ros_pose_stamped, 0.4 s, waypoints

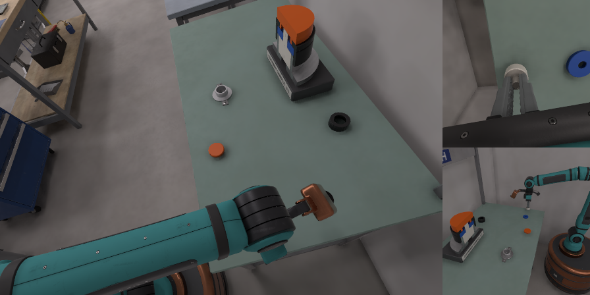R 554 -32 53, 0 0 -100, -1 100 0, 11. Base. Camera 530 -109 635, 4 53 -84, 91 -36 -19
pose: {position: {x: 0.5539, y: -0.0316, z: 0.0535}, orientation: {x: 0.004, y: -1.000, z: -0.001, w: 0.000}}
gripper: {position: 0.0107}
base: {forward: 0.0000, left: 0.0000, turn_left: 0.000}

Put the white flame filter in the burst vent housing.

pose: {position: {x: 0.5658, y: 0.0238, z: 0.1040}, orientation: {x: 0.004, y: -1.000, z: -0.001, w: 0.001}}
gripper: {position: 0.0074}
base: {forward: 0.0001, left: 0.0000, turn_left: 0.000}
